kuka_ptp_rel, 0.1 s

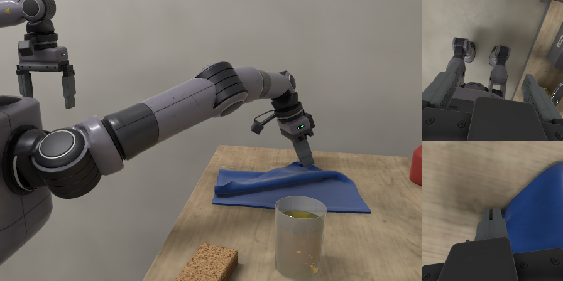R joints -59 132 27 47 -69 69 -126, 517 -640 18, 7 -37 -93, -91 -40 8, 3. L joints 128 -1 -88 79 -53 98 -97, 337 -50 187, 0 0 -100, 0 -100 0, 94. Torso joints 261. Camera -564 -612 426, 93 19 -32, 20 -98 0

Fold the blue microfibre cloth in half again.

R: GRIP(4.0)
